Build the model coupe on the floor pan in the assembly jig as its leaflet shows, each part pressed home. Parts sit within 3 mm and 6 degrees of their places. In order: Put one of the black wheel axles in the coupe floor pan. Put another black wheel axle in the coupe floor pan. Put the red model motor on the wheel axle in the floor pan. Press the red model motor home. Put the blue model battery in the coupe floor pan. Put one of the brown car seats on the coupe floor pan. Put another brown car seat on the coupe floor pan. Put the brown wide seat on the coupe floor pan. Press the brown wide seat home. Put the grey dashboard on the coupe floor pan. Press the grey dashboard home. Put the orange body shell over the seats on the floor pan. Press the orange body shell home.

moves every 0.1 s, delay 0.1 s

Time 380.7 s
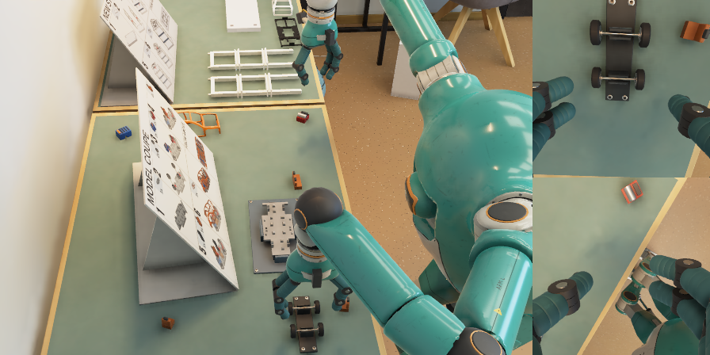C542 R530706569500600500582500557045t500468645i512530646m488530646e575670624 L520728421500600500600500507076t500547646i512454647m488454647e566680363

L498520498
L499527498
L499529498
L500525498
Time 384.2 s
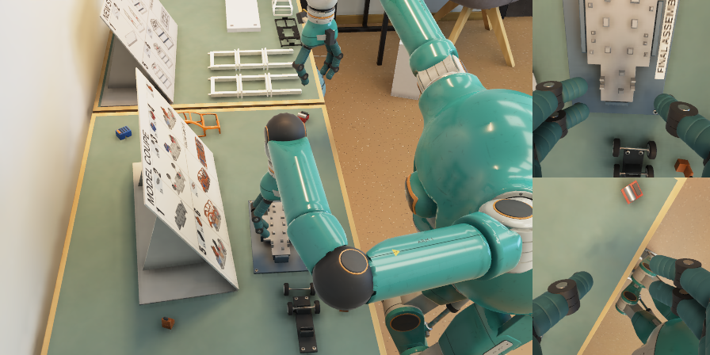C542 R530706569500600500582500557045t500468645i512530646m488530646e575670624 L509730472500600500600500508053t500536646i512465647m488466647e529684400

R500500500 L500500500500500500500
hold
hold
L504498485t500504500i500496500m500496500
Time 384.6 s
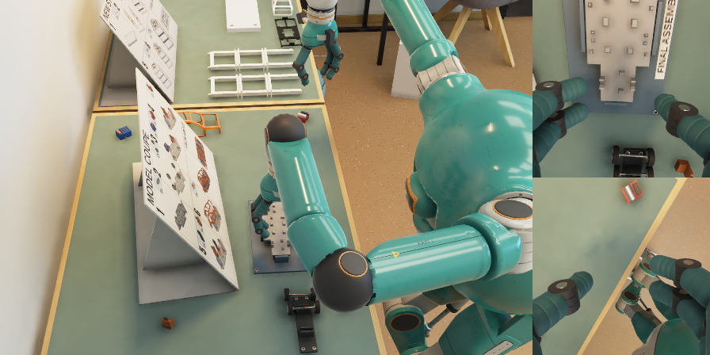C542 R530706569500600500582500557045t500468645i512530646m488530646e575670624 L509730472500600500600500507054t500536646i512465647m488465647e529684400

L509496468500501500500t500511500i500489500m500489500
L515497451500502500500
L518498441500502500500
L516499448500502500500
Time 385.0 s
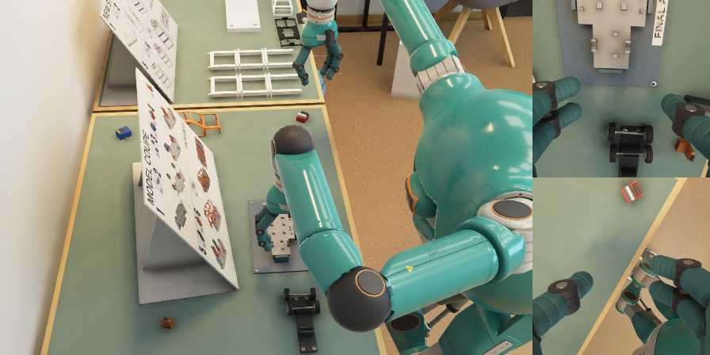C542 R530706569500600500582500557045t500468645i512530646m488530646e575670624 L512729459500600500600500506069t500544646i512458647m488458647e536684388

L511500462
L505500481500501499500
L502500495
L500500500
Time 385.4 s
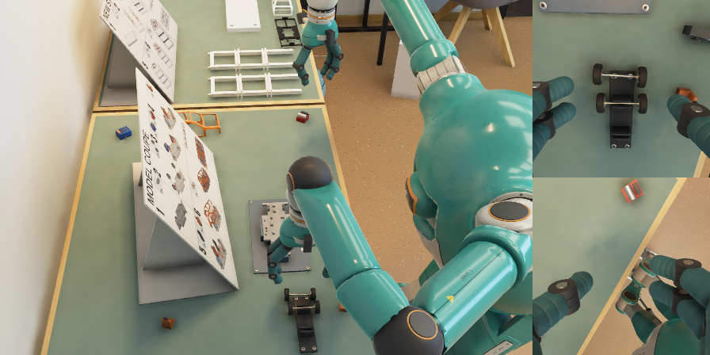C542 R530706569500600500582500557045t500468645i512530646m488530646e575670624 L517729441500600501600500504075t500546646i512455647m488455647e549684374

hold
L499501500
L499509500
L499519501499501500500e499504500
L499526501
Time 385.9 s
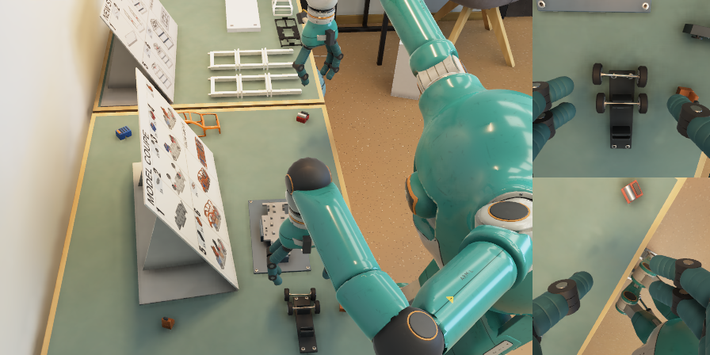C542 R530706569500600500582500557045t500468645i512530646m488530646e575670624 L517731441500600500600500504075t500546646i512455647m488455647e549685374

L498528501
L499524500
L500517500
L501509500
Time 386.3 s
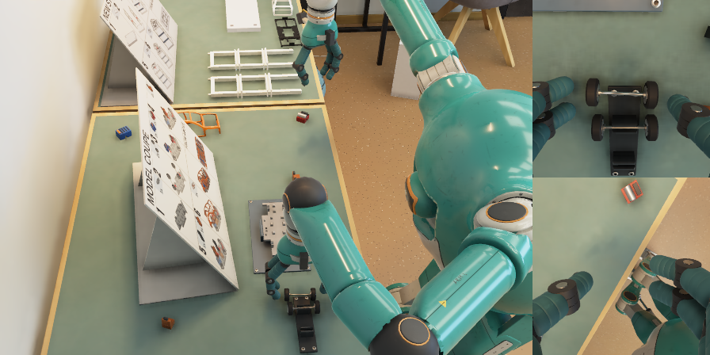C542 R530706569500600500582500557045t500468645i512530646m488530646e575670624 L516742441500600499600500503075t500546646i512455647m488455647e548689374

hold
L500500500
hold
Lt500496500i500504500m500504500
Lt500494500i500506500m500506500
Lt500497500i500503500m500503500
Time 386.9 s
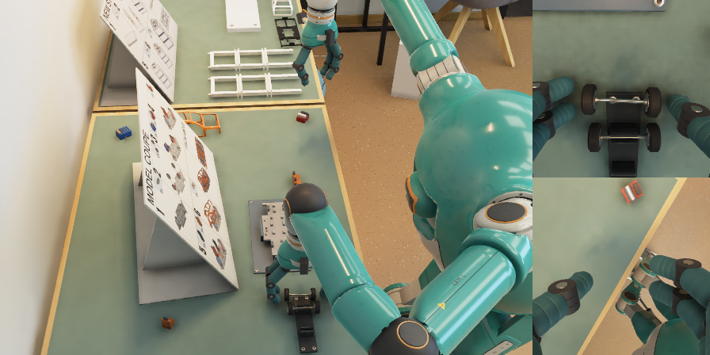C542 R530706569500600500582500557045t500468645i512530646m488530646e575670624 L516744442500600499600500503074t500546646i512455647m488455647e548690374

Lt500498500i500502500m500503500
Lt500495500i500505500m500505500
hold
Li500505500m500505500
